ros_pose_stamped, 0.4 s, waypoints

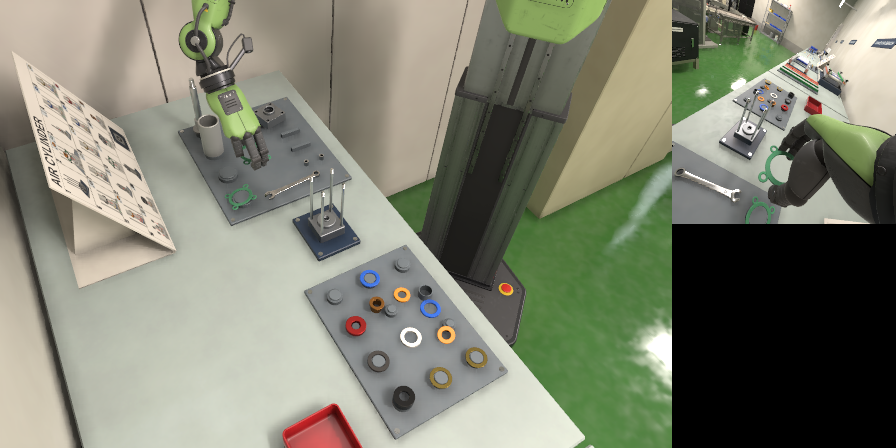R 385 -442 158, -7 6 -100, 63 78 0, 46, tips 15 16 124, 24 78 126, 6 76 125, -10 40 63. Base. Camera 1052 -16 881, -60 -22 -77, -38 93 3
pose: {position: {x: 0.3848, y: -0.4415, z: 0.1584}, orientation: {x: -0.334, y: -0.941, z: -0.018, w: 0.044}}
gripper: {position: 0.0462}
thumb: {thumb_x: 0.0150, thumb_y: 0.0158, thumb_z: 0.1240}
index: {index_x: 0.0240, index_y: 0.0776, index_z: 0.1258}
middle: {middle_x: 0.0063, middle_y: 0.0763, middle_z: 0.1247}
ring: {ring_x: -0.0100, ring_y: 0.0403, ring_z: 0.0628}
base: {forward: 0.0000, left: 0.0000, turn_left: 0.000}

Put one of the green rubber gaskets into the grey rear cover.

pose: {position: {x: 0.3876, y: -0.2826, z: 0.2032}, orientation: {x: -0.345, y: -0.930, z: -0.018, w: 0.121}}
gripper: {position: 0.0425}
thumb: {thumb_x: 0.0152, thumb_y: 0.0183, thumb_z: 0.1238}
index: {index_x: 0.0237, index_y: 0.0759, index_z: 0.1257}
middle: {middle_x: 0.0063, middle_y: 0.0762, middle_z: 0.1250}
ring: {ring_x: -0.0100, ring_y: 0.0403, ring_z: 0.0631}
